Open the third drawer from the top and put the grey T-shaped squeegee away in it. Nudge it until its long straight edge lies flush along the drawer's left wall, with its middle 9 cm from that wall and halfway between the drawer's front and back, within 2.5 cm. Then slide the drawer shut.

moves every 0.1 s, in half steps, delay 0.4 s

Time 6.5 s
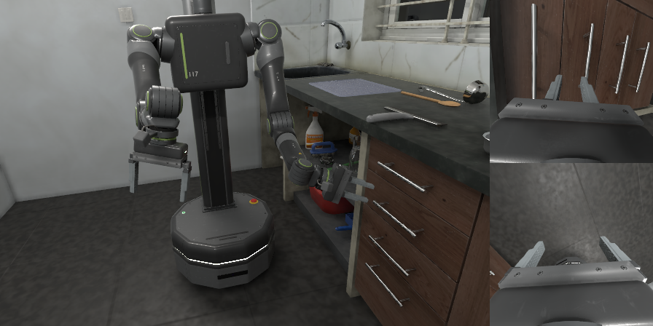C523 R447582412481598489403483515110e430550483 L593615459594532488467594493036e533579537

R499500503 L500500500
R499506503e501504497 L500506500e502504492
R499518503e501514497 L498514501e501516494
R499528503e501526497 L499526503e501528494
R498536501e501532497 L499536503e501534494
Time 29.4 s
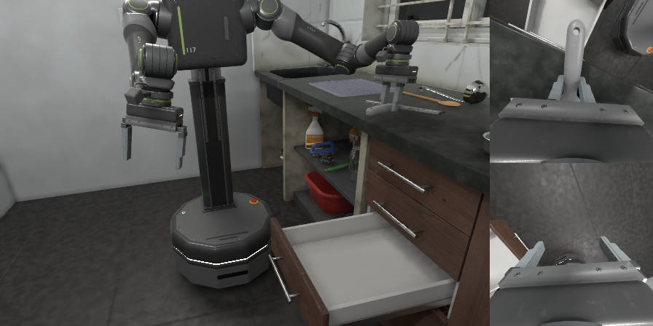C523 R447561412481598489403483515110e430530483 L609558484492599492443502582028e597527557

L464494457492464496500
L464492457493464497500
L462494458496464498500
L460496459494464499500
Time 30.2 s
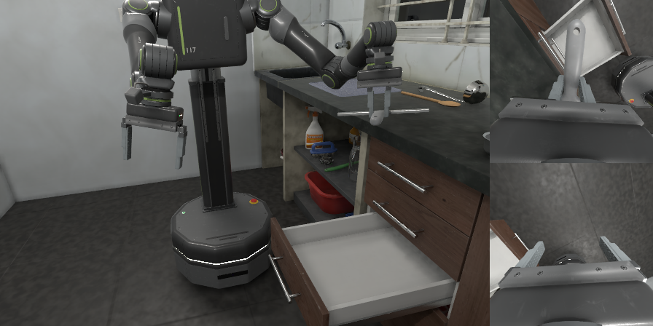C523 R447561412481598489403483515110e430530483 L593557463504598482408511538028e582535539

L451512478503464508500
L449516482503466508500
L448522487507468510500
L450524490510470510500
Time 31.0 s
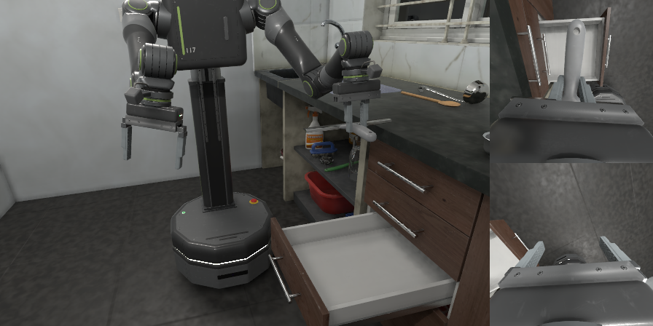C523 R447561412481598489403483515110e430530483 L573564452503599489401502486028e563540524

hold
hold
hold
L499498503
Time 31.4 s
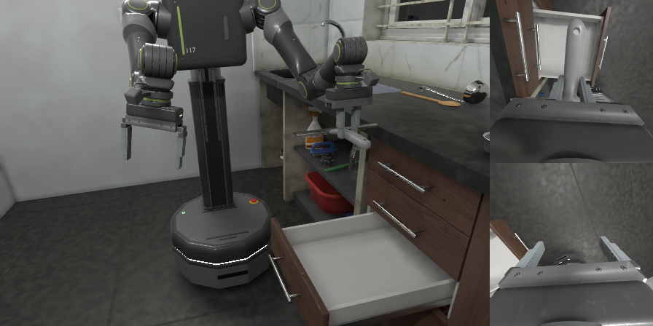C523 R447561412481598489403483515110e430530483 L569566452502600492402500479028e560540523

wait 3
R498500504 L499500503
R498508504e502504496 L499508503e499506496
R498520501e502514496 L498518501e498518494
R498530501e501526494 L498528501e498528494
R498538501e502534496 L498536501e498536494
R499546503e502538499 L497544502e498540497
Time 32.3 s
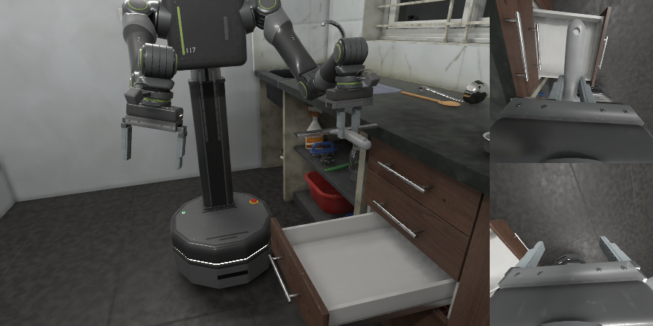C523 R447561412481598489403483515110e430531483 L570566452502600492402500480028e561541523

R498548504e502538499 L497546502e496540498
R497544502e501536497 L499544503e498538497
R497540502e501536497 L499540503e499538496
R499540503e502536496 L498536501e499538496
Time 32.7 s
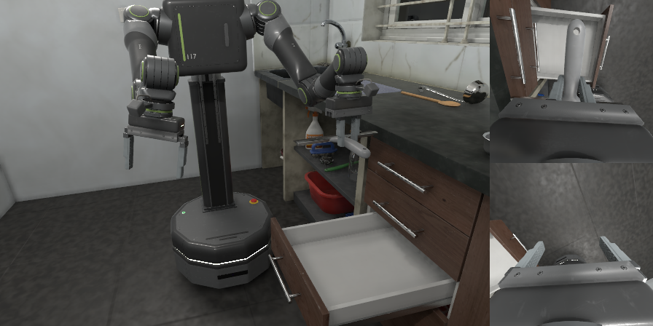C523 R447569412481598489403483515110e430539483 L570574452502600492402500480028e560550523

R499540503e502536496 L498536501e498538494
R499540503e502536496 L498538501e498538494
R497540502e501536497 L498540501e499538496
R497536502e501534497 L498536501e499536496
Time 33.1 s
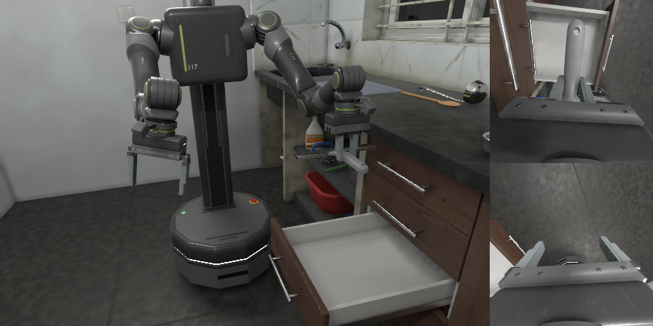C523 R447579412481598489403483515110e430549483 L570585452502600492402500480028e560559524

R498536501e502534496 L498534504e499536496
R499538503e502534496 L498536504e499538496
R499538503e501536497 L498538501e499536496
R499536503e501534497 L498534501e498534494
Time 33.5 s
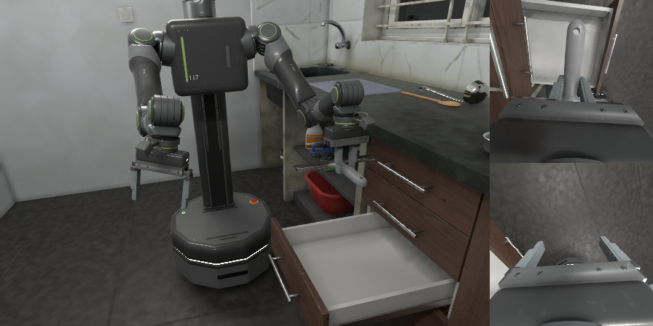C523 R447589412481598489403483515110e430558483 L570594452502600492402500480028e560568524

R498538501e501534497 L498534501e499534496
R498536501e501534497 L499536503e499536496
R497538502e501536497 L499538503e499538496
R498538501e501536497 L498536501e499536496
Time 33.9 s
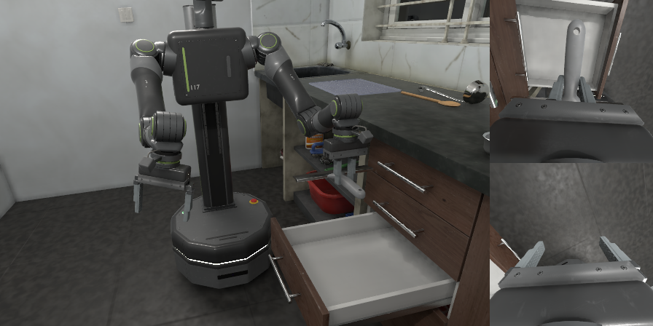C523 R447598412481598489403483515110e430567483 L570603452502600492402500480028e560577524

R499532503e502534496 L498530501e500534493
R499522503e501528494 L498520501e502530492
R498512501e501516494 L499510503e501516494
R498502501
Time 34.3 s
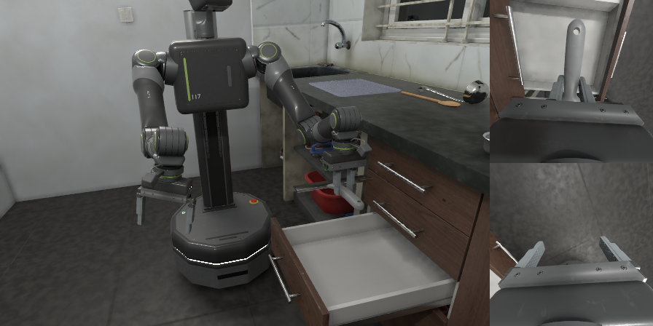C523 R447607412481598489403483515110e430575483 L570612452502600492402500480028e560586524

hold
hold
hold
hold
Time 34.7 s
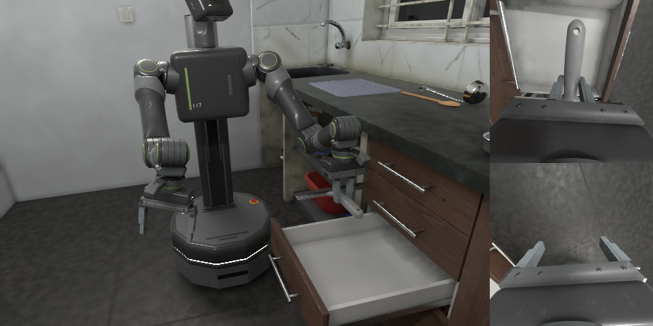C523 R447611412481598489403483515110e430580483 L570616452502600492402500480028e561590523

L499524506
L498554511
L498578516
L502588518
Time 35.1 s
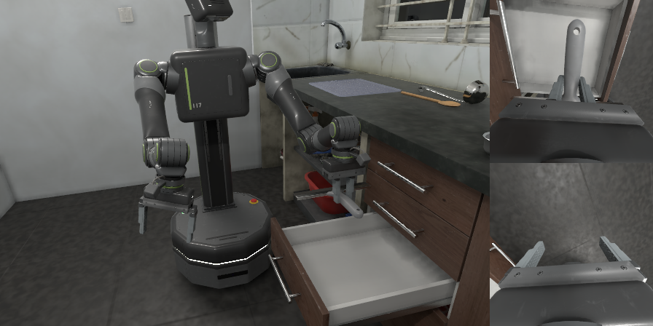C523 R447611412481598489403483515110e430580483 L570616452502600492402500480028e561590523

L509594520
L516594520
L525592522
L531588525
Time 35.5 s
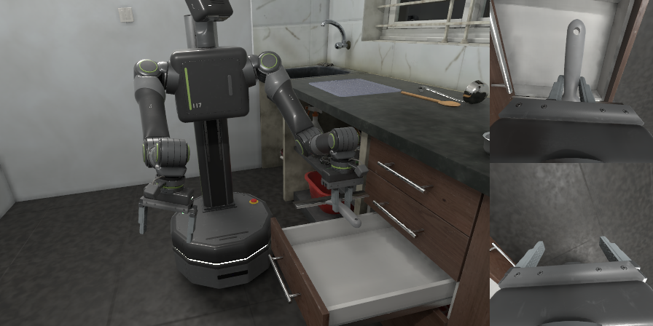C523 R447611412481598489403483515110e430580483 L570630454502600492402500480028e558597529

L536584524
L536578521
L535566520
L534552518
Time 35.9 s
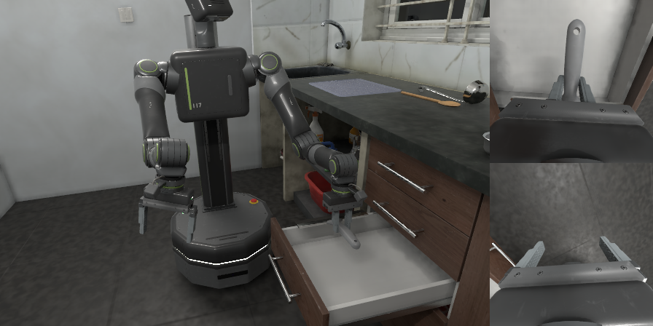C523 R447611412481598489403483515110e430580483 L574651459501600492402500480028e558601535

L529538514
L520528508
L509520506
L502516503500500500515
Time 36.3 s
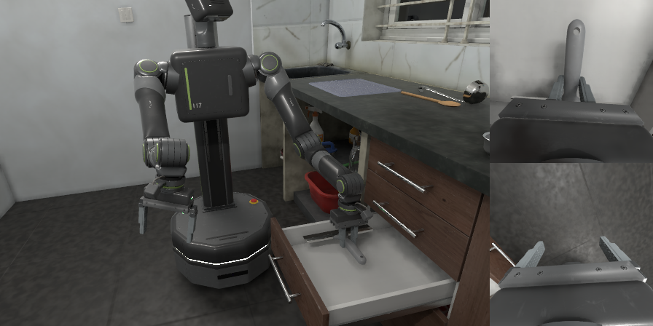C523 R447611412481598489403483515110e430580483 L582668463501600492402500480028e560601537

L498508501500500500512
hold
L499498503
L499498506
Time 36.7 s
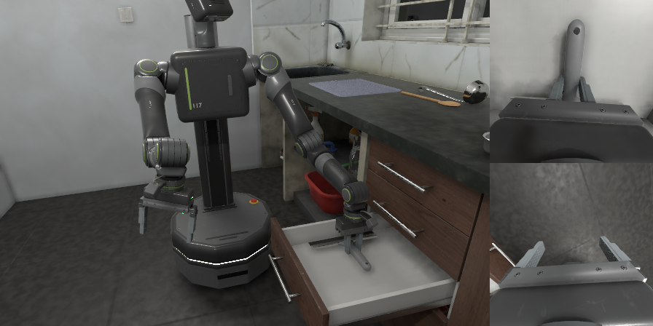C523 R447611412481598489403483515110e430580483 L586675465502600492402500480028e561600535

L497498514
L494498523
L493498529
L494498526
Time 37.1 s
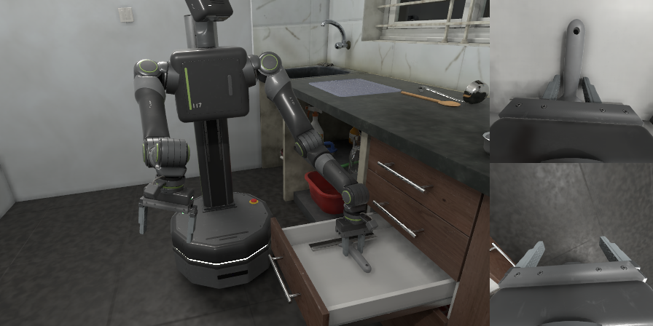C523 R447611412481598489403483515110e430580483 L586676465501600492402500480042e561600535

L496498515
hold
hold
hold
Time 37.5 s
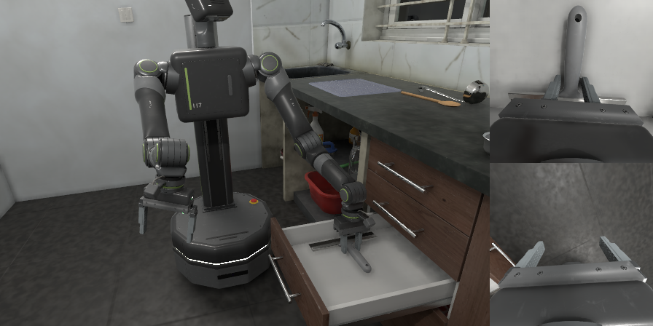C523 R447611412481598489403483515110e430580483 L585676470502600492402500480040e561603542

L499498503
L497498507
L498496511
L496496512
L496498512
